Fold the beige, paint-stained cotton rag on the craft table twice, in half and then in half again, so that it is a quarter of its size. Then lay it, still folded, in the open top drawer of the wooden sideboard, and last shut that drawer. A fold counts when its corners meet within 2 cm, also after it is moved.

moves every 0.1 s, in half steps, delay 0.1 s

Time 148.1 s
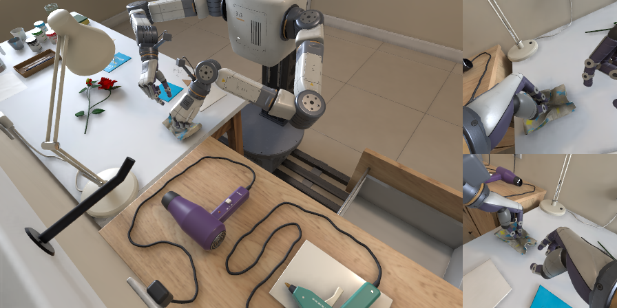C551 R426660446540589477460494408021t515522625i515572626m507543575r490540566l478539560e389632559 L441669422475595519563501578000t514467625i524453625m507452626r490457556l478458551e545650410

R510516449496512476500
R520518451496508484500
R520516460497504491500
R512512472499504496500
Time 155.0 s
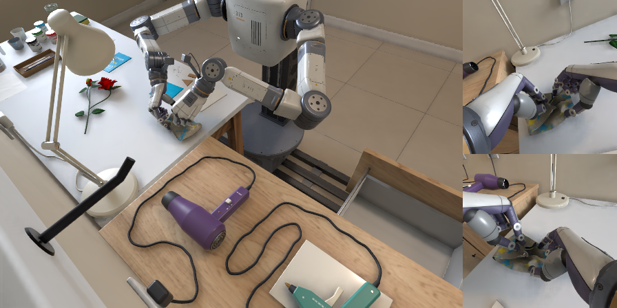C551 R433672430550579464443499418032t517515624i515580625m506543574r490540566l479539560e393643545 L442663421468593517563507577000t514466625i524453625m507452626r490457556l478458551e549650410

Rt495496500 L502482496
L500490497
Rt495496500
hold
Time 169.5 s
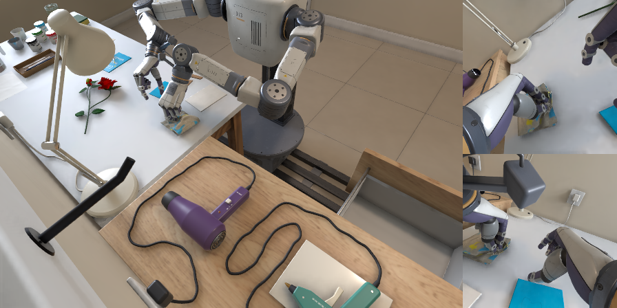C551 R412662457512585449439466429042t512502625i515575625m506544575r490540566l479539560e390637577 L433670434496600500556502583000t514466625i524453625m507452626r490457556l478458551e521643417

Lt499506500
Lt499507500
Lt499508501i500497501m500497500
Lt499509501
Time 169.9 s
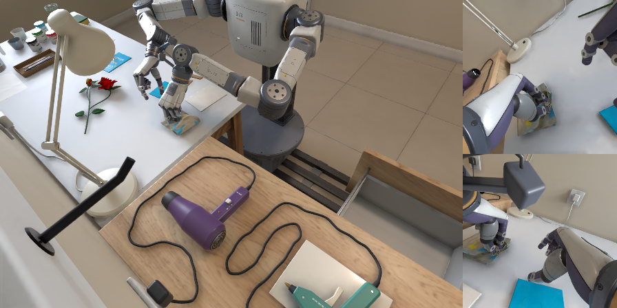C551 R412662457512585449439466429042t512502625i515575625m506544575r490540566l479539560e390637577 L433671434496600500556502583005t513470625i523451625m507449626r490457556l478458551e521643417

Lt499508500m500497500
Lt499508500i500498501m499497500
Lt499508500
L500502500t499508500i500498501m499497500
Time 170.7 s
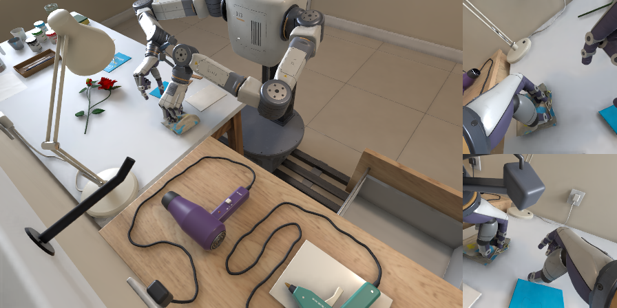C551 R412662457512585449439466429042t512502625i515575625m506544575r490540566l479539560e390637577 L433671434496600501556502583026t511486625i523448626m505443625r490457556l478458551e521643417

Li500498501
Li500497501m500497500
hold
Lm500497500
Li499498501
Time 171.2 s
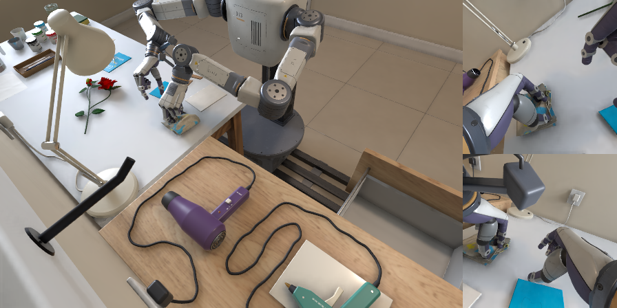C551 R412662457512585449439466429042t512502625i515575625m506544575r490540566l479539560e390637577 L433671434496600501556502583029t511487625i522447626m505439625r490457556l478458551e521643417

L500500500t505486499i500491501m502493500r500502510l501503509
L500490500t505495499i501471498m502484500
L500478500t505497499i502469496m501485500
L504472504503504503500t501504500i502474495
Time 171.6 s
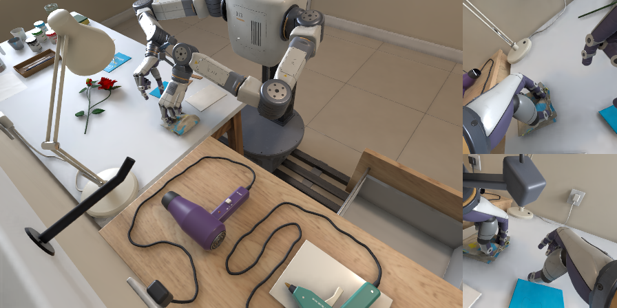C551 R412662457512585449439466429042t512502625i515575625m506544575r490540566l479539560e390637577 L433669434496600501556502583036t515480625i523430626m506427625r490459565l479461559e521643417

L508472512505508506500t500504500i501494499
L512482516510512507500t499503500i500504502
L511492517510512507500
L509498516i500504501
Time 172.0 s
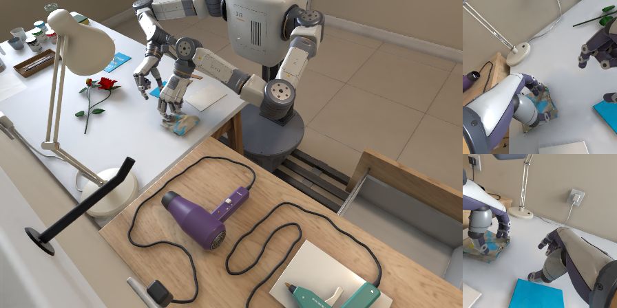C551 R412662457512585449439466429042t512502625i515575625m506544575r490540566l479539560e390637577 L434665437492599506561500579049t515484624i524419625m506422625r490459566l479461560e523642416

L507502513501502501500
L503502509
Li500501500
L500500500
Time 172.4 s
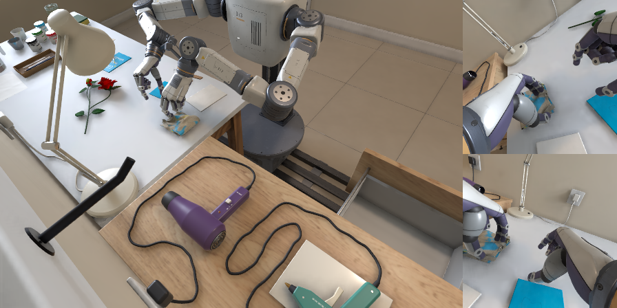C551 R412662457512585449439466429042t512502625i515575625m506544575r490540566l479539560e390637577 L435665440491599507563500578048t515485624i524421625m506422625r490459566l479461560e524644415

hold
Lt499507500i498502500m498503500
Lt498510500m498502501
Lt498509500i498502501m498503501
Lt499507500i499502501m499503501
Lt499505500i500502501
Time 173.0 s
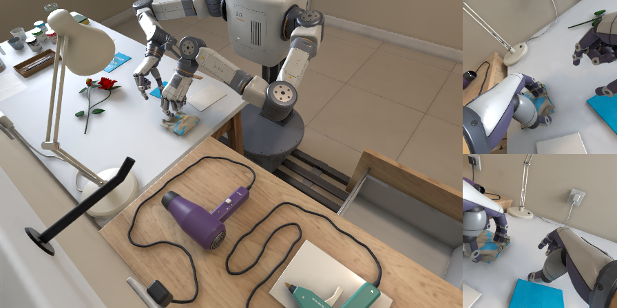C551 R412662457512585449439466429042t512502625i515575625m506544575r490540566l479539560e390637577 L435665440491599507563500578055t514493624i522423625m504424626r490459566l479461560e524643415

Lt499504500i500502500m500503500
Lt499504500i500503500m500504500
Li500503500
Li500503500m500504500
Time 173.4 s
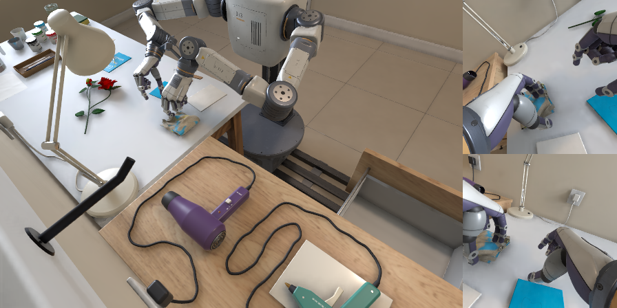C551 R412662457512585449439466429042t512502625i515575625m506544575r490540566l479539560e390637577 L435665439491599507563500578057t513499625i522426626m504428626r490459566l479461560e524643415

Li500503500m500504500
Li500503500m500504499
Li500503500m500504499
Li500504500m500504499
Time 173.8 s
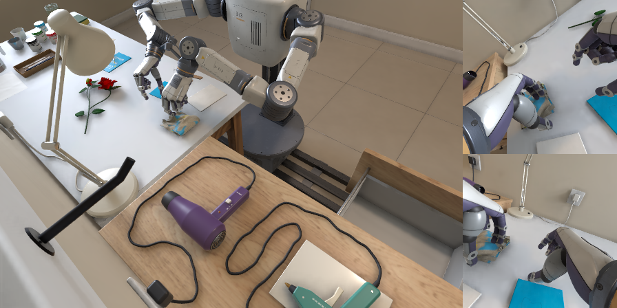C551 R412662457512585449439466429042t512502625i515575625m506544575r490540566l479539560e390637577 L435665439491599507563500578054t512501625i522430626m504433626r490459566l479461560e524643415

Li500504500
L495502494500500497500i499504500
L488504487500500494500i499503499
L479506481500500492500
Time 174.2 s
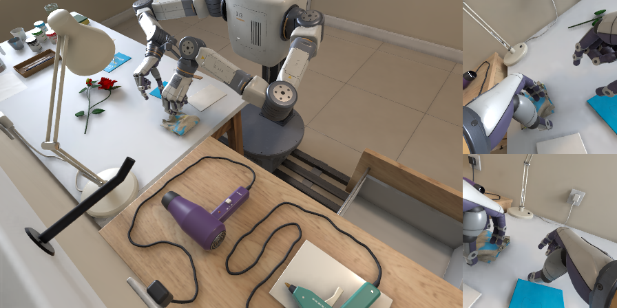C551 R412662457512585449439466429042t512502625i515575625m506544575r490540566l479539560e390637577 L435665439491599507563500578050t512501625i521435626m504437625r490459566l479461560e524643415

L478508480500500492500
L485514487500502494500
L493518493
L497518497
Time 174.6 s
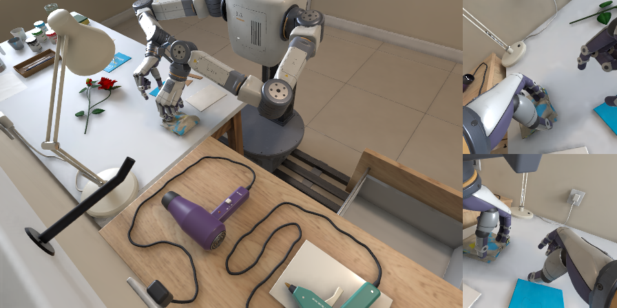C551 R412662457512585449439466429042t512502625i515575625m506544575r490540566l479539560e390637577 L431667435497600508563496578049t512501625i521437625m504437625r490459566l479461560e521643417

L500516497
L500514500
L500510500
hold
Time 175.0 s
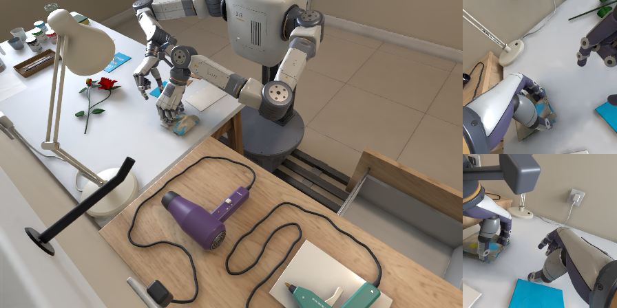C551 R412662457512585449439466429042t512502625i515575625m506544575r490540566l479539560e390637577 L431670435497600508563496577049t512501625i521437625m504437625r490459566l479461560e522644417

hold
Lt501496500
Lt502487501
Lt501490501
Lt501490501
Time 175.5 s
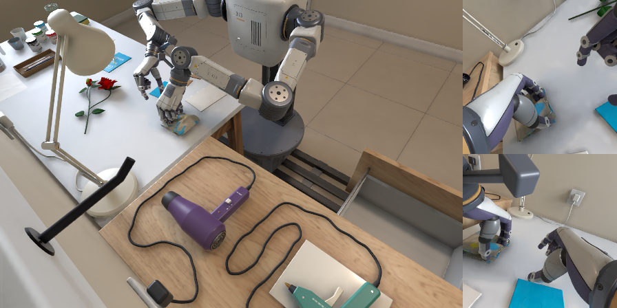C551 R412662457512585449439466429042t512502625i515575625m506544575r490540566l479539560e390637577 L431671435497600507563496577041t513493625i521437625m504437625r490459566l479461560e522645417

Lt501490500
Lt501490500
Lt501490500
Lt501491500
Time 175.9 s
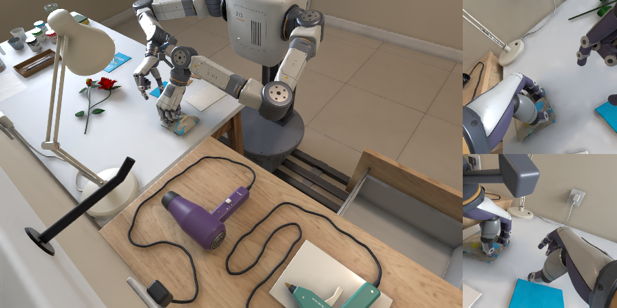C551 R412662457512585449439466429042t512502625i515575625m506544575r490540566l479539560e390637577 L431671435497600507563496577029t515481626i521437625m504437625r490459566l479461560e522645417

Lt501491499
Lt501491499
Lt501492499
Lt501493499
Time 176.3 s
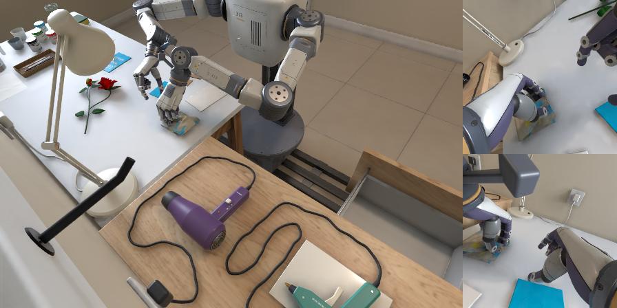C551 R412662457512585449439466429042t512502625i515575625m506544575r490540566l479539560e390637577 L431671435497600507563496577018t516470625i521437625m504437625r490459566l479461560e522645417

Lt501496500
hold
Lt500498500
Lt500495499
hold
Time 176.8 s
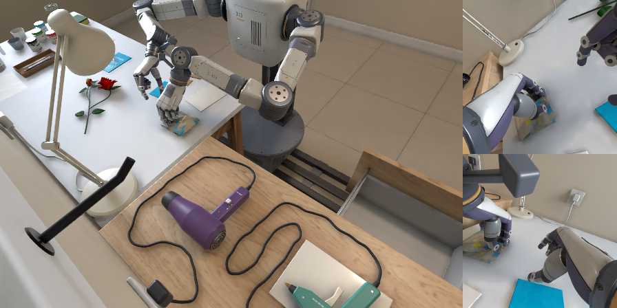C551 R412662457512585449439466429042t512502625i515575625m506544575r490540566l479539560e390637577 L431671435497600507563496577013t517465625i521437625m504437625r490459566l479461560e522645417

Lt500497500
hold
hold
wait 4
L501504501496504501500
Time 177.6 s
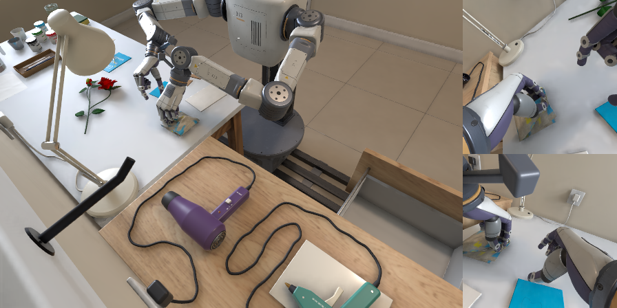C551 R412662457512585449439466429042t512502625i515575625m506544575r490540566l479539560e390637577 L431671435497600507563496577009t517461625i521437625m504437625r490459566l479461560e522645417

L503506503491508505500e513498493
L503506503490510507500
L504506502490510507500
L501506501493506504500
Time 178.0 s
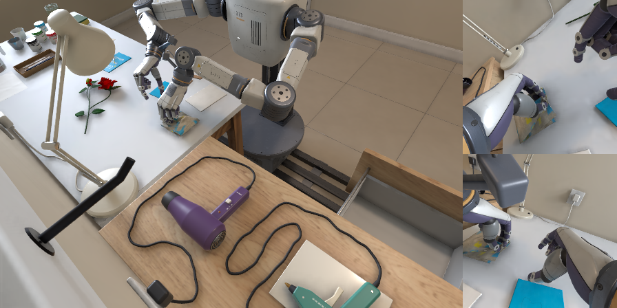C551 R412662457512585449439466429042t512502625i515575625m506544575r490540566l479539560e390637577 L431671435493600501567504574009t517461625i521437625m504437625r490459566l479461560e524644416

hold
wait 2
Lt500502499
hold
Lt500504500
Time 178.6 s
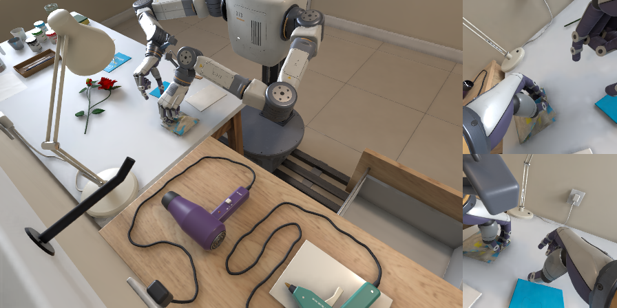C551 R412662457512585449439466429042t512502625i515575625m506544575r490540566l479539560e390637577 L431671435492600499569506573009t517461624i521437625m504437625r490459566l479461560e524645415

Lt500507501
Lt499508501
hold
hold
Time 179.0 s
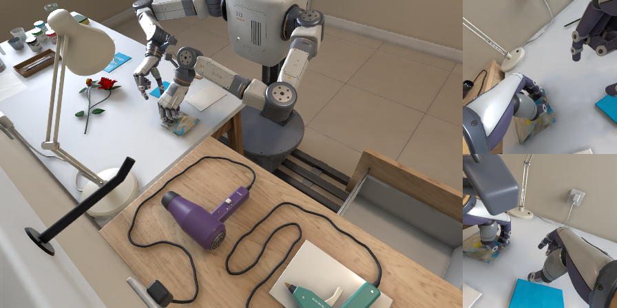C551 R412662457512585449439466429042t512502625i515575625m506544575r490540566l479539560e390637577 L431671435492600499569506573013t517465624i521437625m504438625r490459566l479461560e524645415

hold
hold
L501506501497496503500
L501506501494492505500
L501506501494494503500
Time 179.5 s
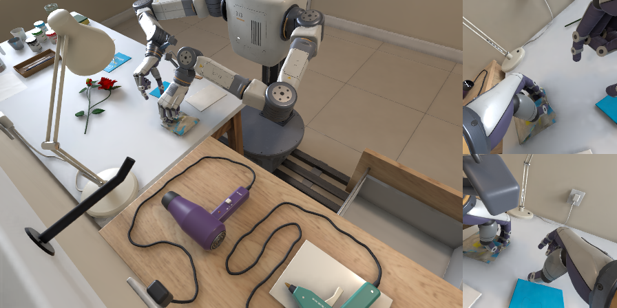C551 R412662457512585449439466429042t512502625i515575625m506544575r490540566l479539560e390637577 L431671435491600498568507573015t517467624i521437625m504438625r490459566l479461560e524645415

hold
hold
L500506500506496495500
L497504500512492492500
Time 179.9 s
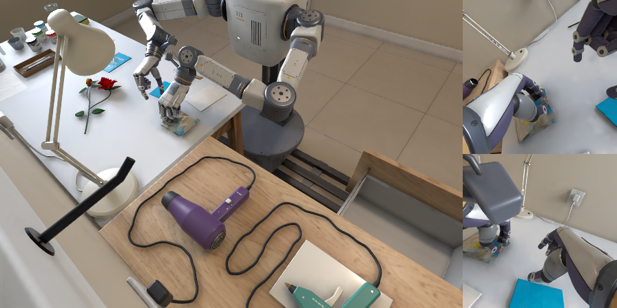C551 R412662457512585449439466429042t512502625i515575625m506544575r490540566l479539560e390637577 L431671435489599496566510575015t517467624i521437625m504437625r490459566l479461560e524645416

hold
L500504500503498497500
L501504501
hold
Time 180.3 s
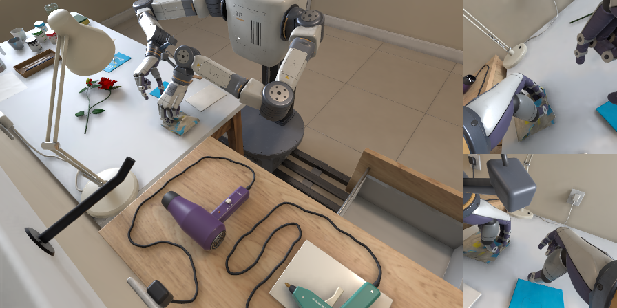C551 R412662457512585449439466429042t512502625i515575625m506544575r490540566l479539560e390637577 L431671435493600500563504578016t517468624i521437625m504437625r490459566l479461560e522645416

Lt500508501
Lt499510501
Lt499510501
Lt499510501
Lt499510500
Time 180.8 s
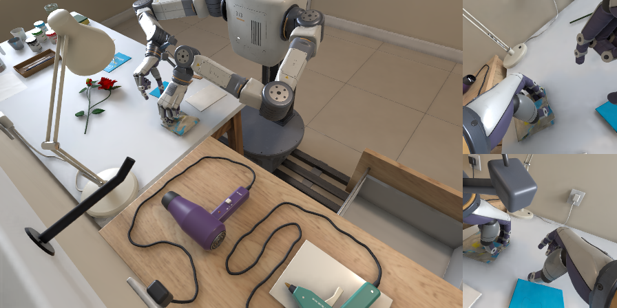C551 R412662457512585449439466429042t512502625i515575625m506544575r490540566l479539560e390637577 L431671435493600500563504578023t516475625i521437625m504437625r490459566l479461560e522645416

Lt499510500
Lt499510500
hold
hold
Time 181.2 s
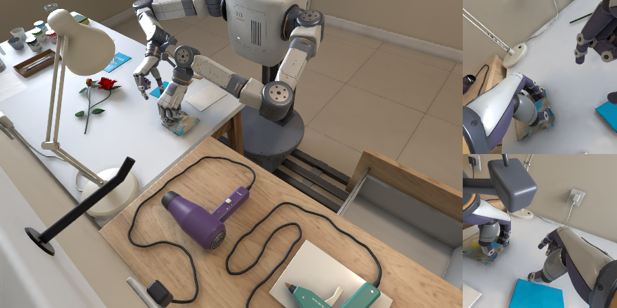C551 R412662457512585449439466429042t512502625i515575625m506544575r490540566l479539560e390637577 L431671435493600500563504578029t515482624i521437625m504438625r490459566l479461560e522645416

hold
L499502499510504490500
L499500496519508482500
L499500496516506485500
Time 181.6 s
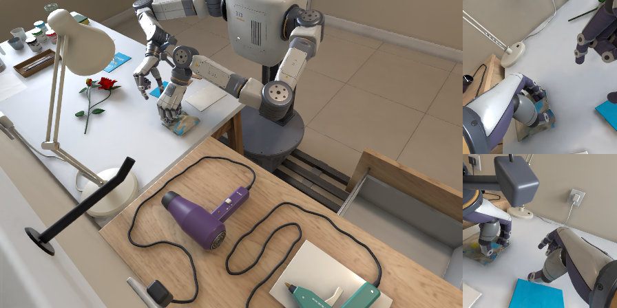C551 R412662457512585449439466429042t512502625i515575625m506544575r490540566l479539560e390637577 L431671435498600505564498577034t514486625i521437625m504438625r490459566l479461560e522644417

hold
Lt500501500
hold
Lt502491500
Lt500493501
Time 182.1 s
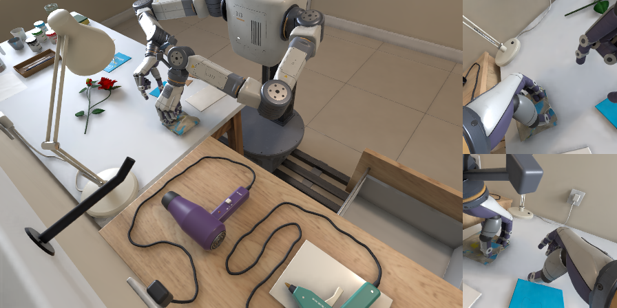C551 R412662457512585449439466429042t512502625i515575625m506544575r490540566l479539560e390637577 L431671435502599510565491575035t514488625i521437625m504438625r490459566l479461560e521643417

Lt500494501
Lt500494500
Lt501492500
Lt501492500
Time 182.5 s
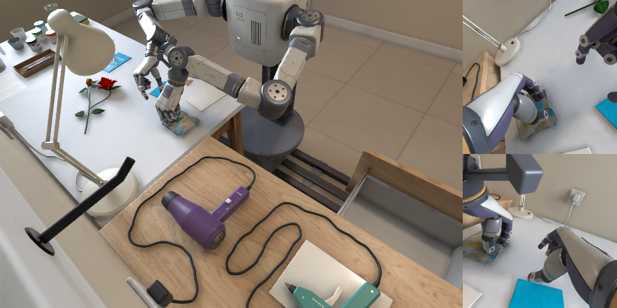C551 R412662457512585449439466429042t512502625i515575625m506544575r490540566l479539560e390637577 L431671435502599510565491575026t515478625i521437625m504438625r490459566l479461560e521643417

Lt501493500
Lt501492499
Lt501493499
hold
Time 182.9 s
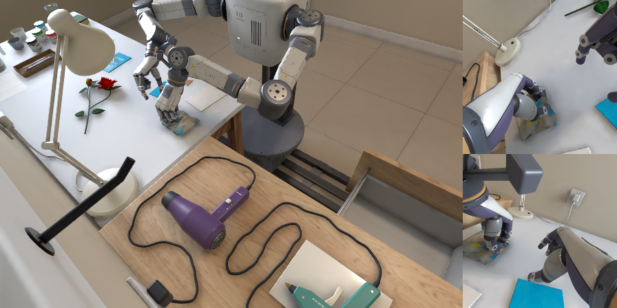C551 R412662457512585449439466429042t512502625i515575625m506544575r490540566l479539560e390637577 L431671435502599510565491575016t516469625i521437625m504438625r490459566l479461560e521643417

hold
hold
L501506501491500508500
L503510503483500516500
L503508503487500512500
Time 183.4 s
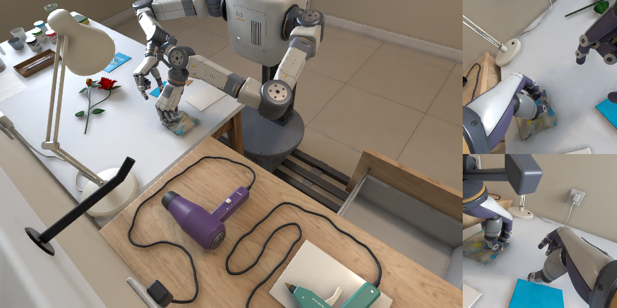C551 R412662457512585449439466429042t512502625i515575625m506544575r490540566l479539560e390637577 L431671435500600508566494575013t517466625i521437625m504438624r490459566l479461560e521644417

L501506501496500504500
hold
hold
Lt499509500
Lt499511500
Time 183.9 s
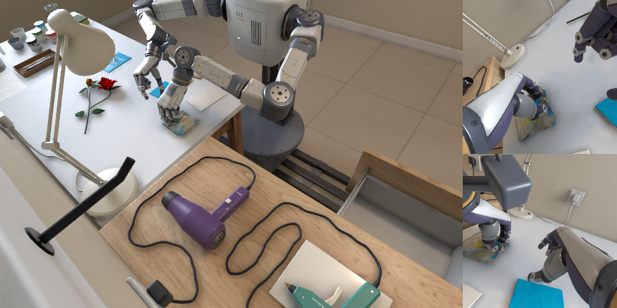C551 R412662457512585449439466429042t512502625i515575625m506544575r490540566l479539560e390637577 L431671435494600502566503575013t517465624i521437625m504438624r490459566l479461560e523645416

Lt499512500
Lt499513500
hold
hold
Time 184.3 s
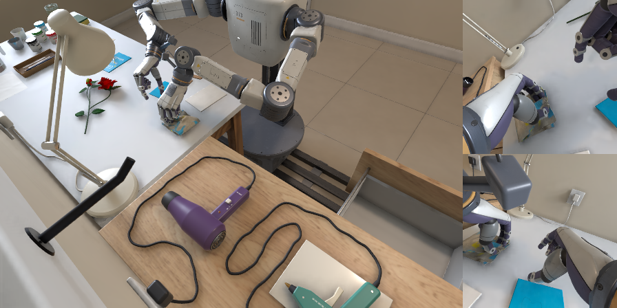C551 R412662457512585449439466429042t512502625i515575625m506544575r490540566l479539560e390637577 L431671435494600502566503575022t516475624i521437625m504438624r490459566l479461560e523645416

hold
hold
hold
Lt499506500
Lt498512500
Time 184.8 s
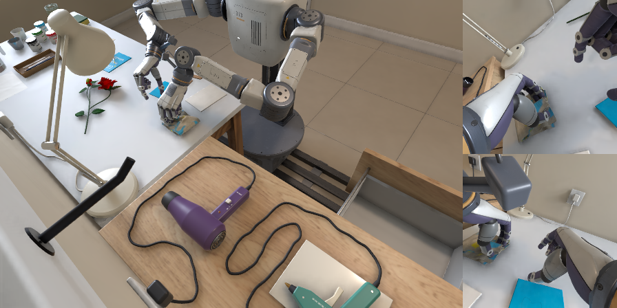C551 R412662457512585449439466429042t512502625i515575625m506544575r490540566l479539560e390637577 L431671435494600502566503575029t515482624i521437625m504438624r490459566l479461560e523645416

hold
Lt499509500
Lt499506500
Lt499505500
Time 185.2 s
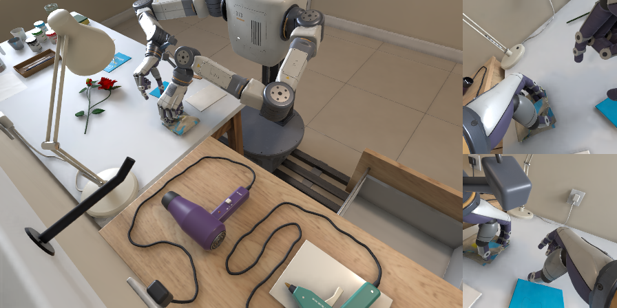C551 R412662457512585449439466429042t512502625i515575625m506544575r490540566l479539560e390637577 L431671435494600502566503575040t514493624i521437625m504439624r490459566l479461560e523645416

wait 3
Lt500501500
hold
hold
L499504499509500492500
L497502497516500485500
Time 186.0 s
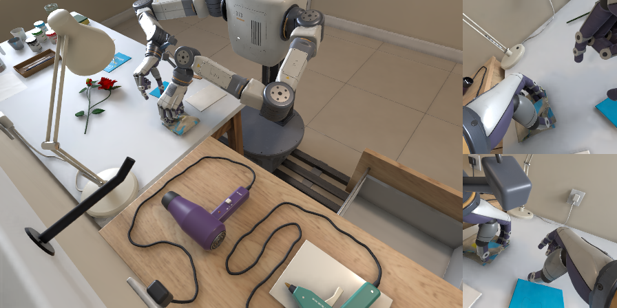C551 R412662457512585449439466429042t512502625i515575625m506544575r490540566l479539560e390637577 L431671435495600502566502575044t513496624i521437625m504438624r490459566l479461560e523645416

L496502496520500481500e483486505
L496502496520500481500
L499504499514500489500
hold
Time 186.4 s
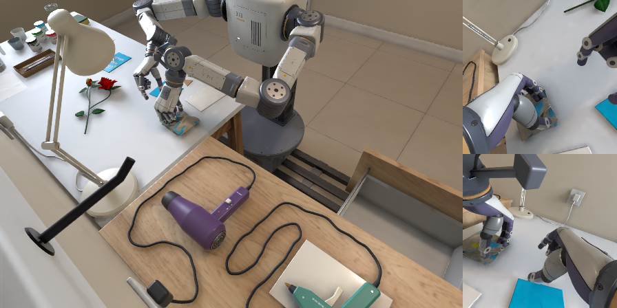C551 R412662457512585449439466429042t512502625i515575625m506544575r490540566l479539560e390637577 L431670435507599516565484574044t513497624i521437625m504438624r490459566l479461560e520642417

L501504501501500499500
hold
Lt502487501
Lt502483501
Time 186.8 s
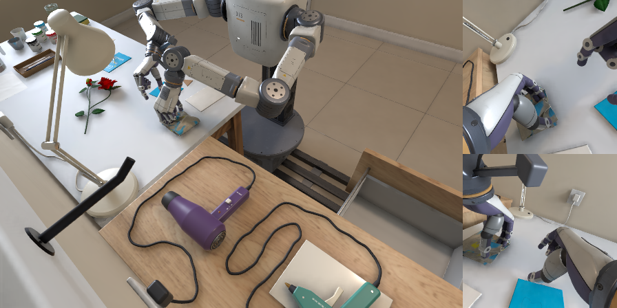C551 R412662457512585449439466429042t512502625i515575625m506544575r490540566l479539560e390637577 L431670435507598517565483574044t513496624i521437625m504438624r490459566l479461560e519642417

Lt502483501
Lt502485500
Lt502486500
Lt501490499
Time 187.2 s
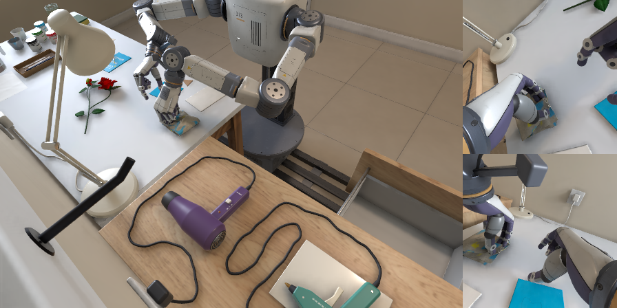C551 R412662457512585449439466429042t512502625i515575625m506544575r490540566l479539560e390637577 L431670435507598517565483574023t516475625i521437625m504438625r490459566l479461560e519642417

hold
hold
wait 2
L501508501490500507500
L504510504480500516500
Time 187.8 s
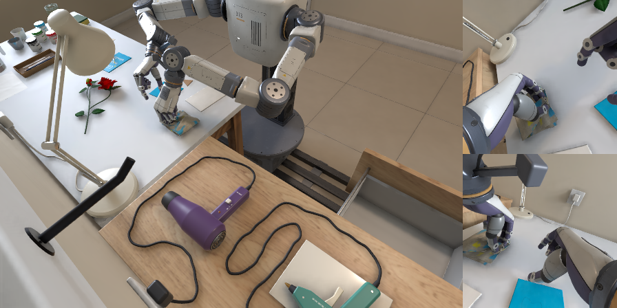C551 R412662457512585449439466429042t512502625i515575625m506544575r490540566l479539560e390637577 L431670435507598517565483574015t517468624i521437625m504438625r490459566l479461560e519642417

L505512506474500522500
L504512504477500522500
L503510503485500514500
hold
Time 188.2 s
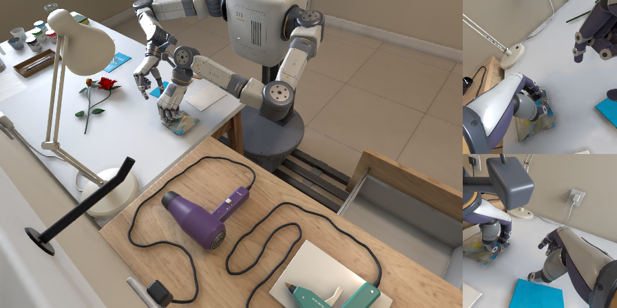C551 R412662457512585449439466429042t512502625i515575625m506544575r490540566l479539560e390637577 L431671435493600500566504575015t517468624i521437625m504438624r490459566l479461560e523645416

hold
hold
L500510497503500497500
L499510499504500496500
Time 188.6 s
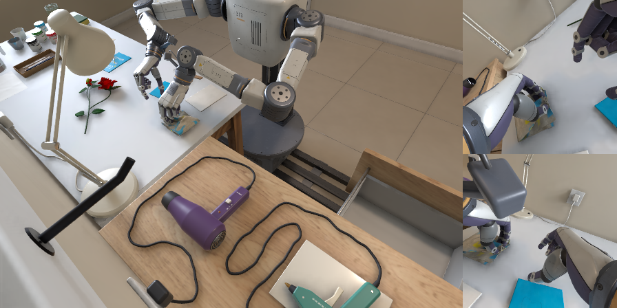C551 R412662457512585449439466429042t512502625i515575625m506544575r490540566l479539560e390637577 L431671435491600498566507575015t516467624i521437625m504438625r490459566l479461560e523645416

hold
R499500499 L499508499501500499500
hold
hold
